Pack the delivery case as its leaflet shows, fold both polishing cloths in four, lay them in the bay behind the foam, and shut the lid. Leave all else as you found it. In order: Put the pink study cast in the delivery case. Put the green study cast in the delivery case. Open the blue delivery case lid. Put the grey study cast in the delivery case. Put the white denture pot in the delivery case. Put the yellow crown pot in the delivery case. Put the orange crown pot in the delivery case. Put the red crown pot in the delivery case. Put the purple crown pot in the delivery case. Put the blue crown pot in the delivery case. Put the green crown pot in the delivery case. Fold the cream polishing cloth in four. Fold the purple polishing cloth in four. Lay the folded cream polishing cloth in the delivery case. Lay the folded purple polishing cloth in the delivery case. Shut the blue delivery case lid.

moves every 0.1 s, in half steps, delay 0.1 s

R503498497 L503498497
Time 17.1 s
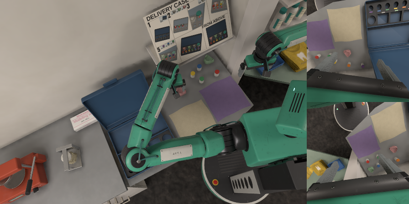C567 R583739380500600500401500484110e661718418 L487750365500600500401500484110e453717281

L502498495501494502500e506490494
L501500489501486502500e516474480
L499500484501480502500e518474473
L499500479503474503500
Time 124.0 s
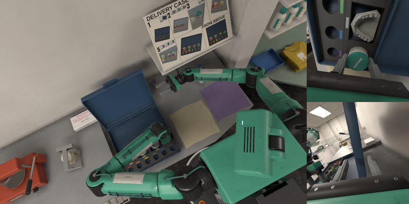C567 R464805393410500455457524587052e602786397 L474832326512599506455500590055e406753258

L503498497
hold
hold
hold
hold
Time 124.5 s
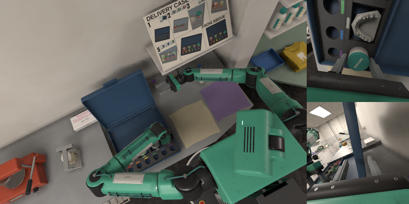C567 R464805393410500455457524587052e602786397 L474832326513599506455500590061e406753258

hold
L504500499
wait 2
R520496478 L504480499
R542492456 L501462497
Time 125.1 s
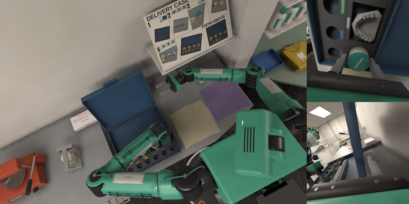C567 R464805393410500456457524587052e604786397 L475831326513599506455500590061e406752258

R559490439 L504452499501496502500
R569488431 L504452501502490499503
R573488435 L504454505503484497500
R572490445 L503458509503480497494
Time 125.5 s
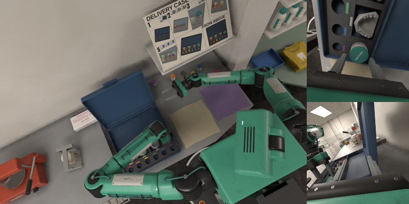C567 R475803381410500456457524587052e616788397 L475823326512599507452500588064e405749256

R573490466 L505464513501478497500
R573490485502498499500e567478504 L505468520503478497500
R573492502508500493500e564458514 L506472523503478497500
R573496511513500489500e565446516 L507478525503478497497
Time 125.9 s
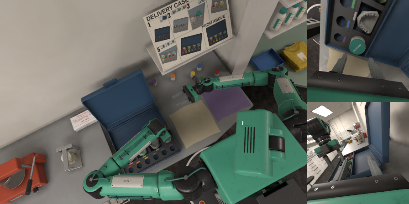C567 R491801373410501456457524587052e632786397 L475814329513598512439499579058e405747256

R579496515513498489500e568440512 L505486521501482497507
R584496517513500489500e570436507 L505494515501488497500
R587496519514500487500e573436502 L505498507
R589496518514500487500e573436496
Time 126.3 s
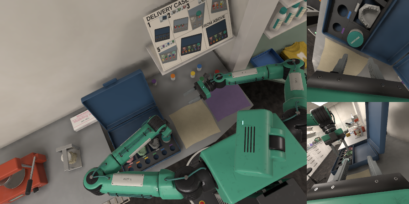C567 R508801376411513457460519590052e648773399 L476811334514598515428500570055e405747259

R590496522515500488500e571436490
R589496524515498488500
R589496526512498487500
R592496527512500487500
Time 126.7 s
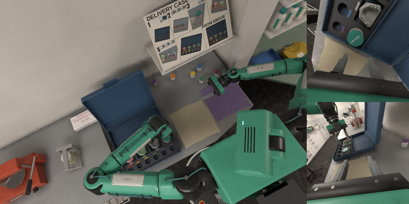C567 R528800381412527460462512592052e665759397 L476811334514598515428500570055e405748259

R592496527514500487500
R591496525514500487500
R591496525515500488500 L499498498
R589494526514500487500
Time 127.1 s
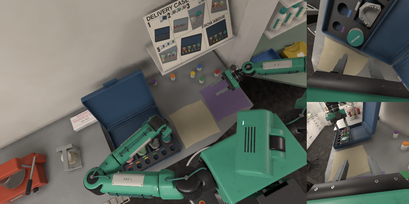C567 R551799388416541464463505593052e685746385 L476811334514598515428500570055e405747259

R588494527514500485500
R585496526513500483500
R586496527511502477500
R586496529511504471500
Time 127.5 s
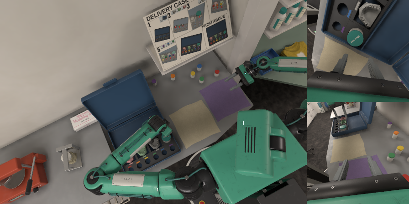C567 R568799394420552469464500593052e693740376 L476811334514598515428500570055e405747259

R587494531512504468500
R589494531510504467500
R589494531510504467500
R590494532512504468500
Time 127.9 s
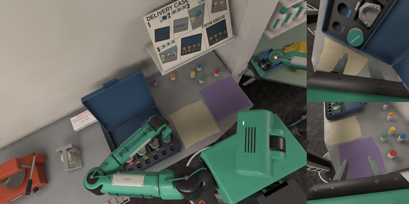C567 R588798401434571476467501594052e701736365 L476811334514598515428500570055e405747259

R588492533510504469500
R583492533510504469500
R567494528508504474500
R547496520506502481500
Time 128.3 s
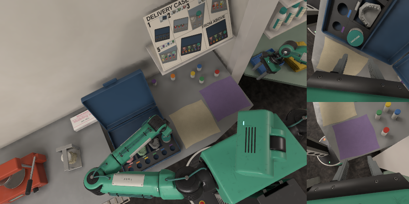C567 R608797408452587485471500596052e705734358 L476811334514598515428500570055e405747259

R522496509
R504498501501500497500
hold
hold
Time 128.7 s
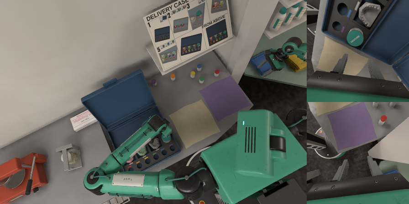C567 R614796411459591488472500596052e706733357 L476811334514598515428500570055e405747259

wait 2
R499498496
R497498497 L497500497
R497498497
hold
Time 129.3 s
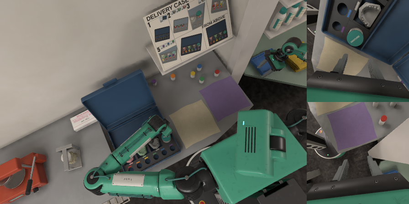C567 R614796411459591488472500596052e706733357 L476811334514598515428500570055e405747259

hold
hold
hold
Le504514499
Le504528494
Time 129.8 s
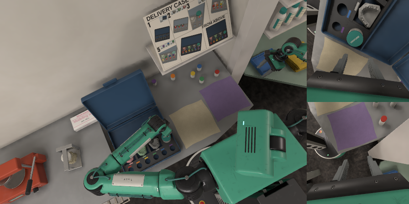C567 R614796411459591488472500596052e706733357 L476811334514598515428500570055e405749258

Le506534494
Le506534494
Le507528495
hold
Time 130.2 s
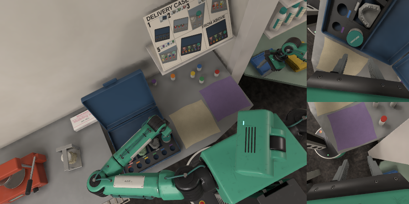C567 R614796411459591488472500596052e706733357 L476811334514598515428500570055e406754257

hold
hold
L522498520504494499500
L544498542508488497503
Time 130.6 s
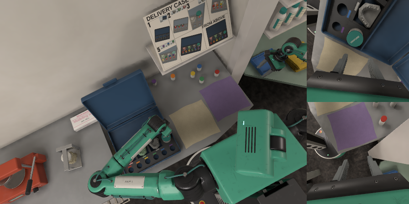C567 R614796411459591488472500596052e706733357 L478811336514598516427499568055e407757259

L561498561511484496500
L570498573513480495496
L571500577515478495500
L567500576515478495500
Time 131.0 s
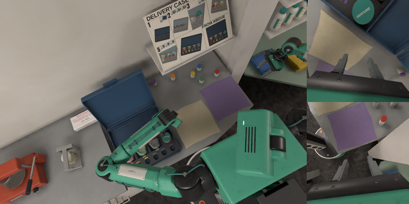C567 R614796411460591488472500596052e706733357 L490811350514596525419496558054e410764274

L563500573515480495500
L559500573516480497500
L555500572516480497500
L550500572517480494503e546528565
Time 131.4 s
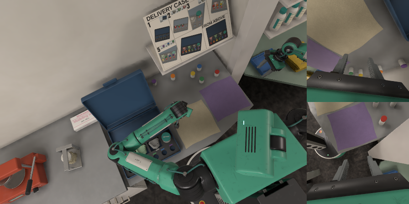C567 R614796411459591488472500596052e706733357 L504812367512592538410494544054e420774293

L546500571517478494500e546526558
L541502570515478495495e550526553
L537504570515480495500
L532504569515480495500
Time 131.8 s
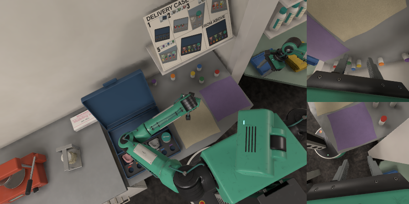C567 R614796411459591488472500596052e706733357 L516813386508586551404493526052e433781309

L525506567516480497500
L521506567516480497500
L516506564515480495500
L512506564515478495503
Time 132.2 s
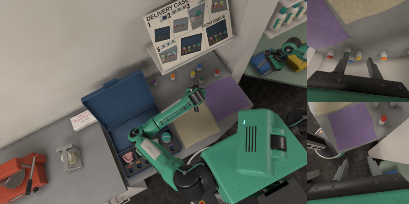C567 R614796411459591488472500596052e706733357 L521814401502579561401495510052e444787317

L507506563517478494500e539514527
L503506563516480497496
L498508562514482497500
L495514559511484496500
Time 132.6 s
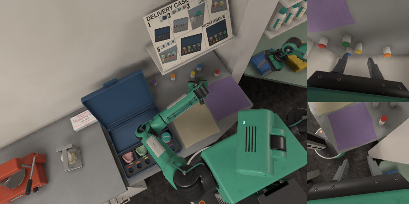C567 R614796411459591488472500596052e706733357 L523816416494572569400498493050e453790322

L492530556503490497500
L490544552493496498500
L491542541491500499500
L492530526
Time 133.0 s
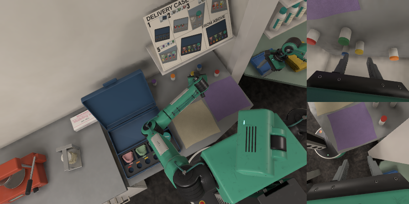C567 R614796411459591488472500596052e706733357 L522824428492574567401500489050e460791326

L493516511498500501500
hold
hold
hold
hold
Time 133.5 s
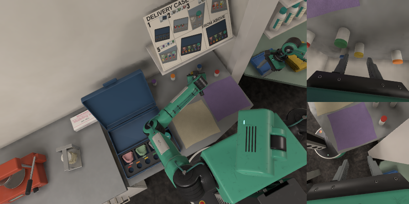C567 R614796411459591488472500596052e706733357 L521826430492575566401500489050e461791327

hold
L498506501497500499503e502492506
L496514506493500498495
L496522512491500499494
L496526514489500498500
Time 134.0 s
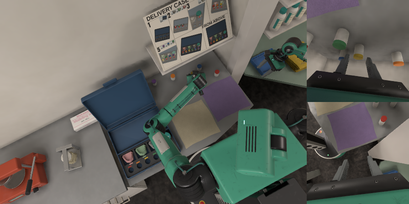C567 R614796411459591488472500596052e706733357 L521829431492577564401500489045e461790327

L495522510491500499500
L496512506494500500496
L497506499
hold
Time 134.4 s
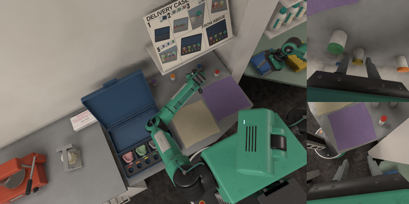C567 R614796411459591488472500596052e706733357 L520834434493581559401500489043e464789330

hold
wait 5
L497496499
hold
hold
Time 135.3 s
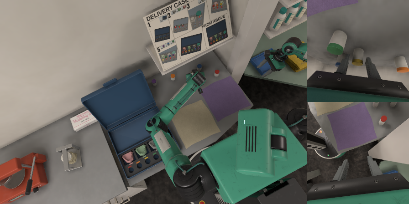C567 R614796411459591488472500596052e706733357 L520834434493581558401500489043e464789330

hold
L499498496499500498496
hold
L499498498500500500496
L499498498500500500496
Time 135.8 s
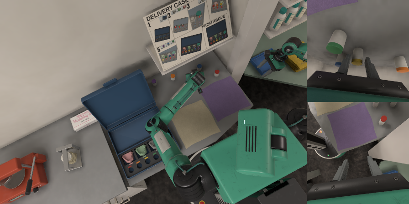C567 R614796411459591488472500596052e706733357 L520834434493581558401500489039e464789329

L499498498500500500496
L499498498500500500496
L499498496500500500496
L499496496500500500496
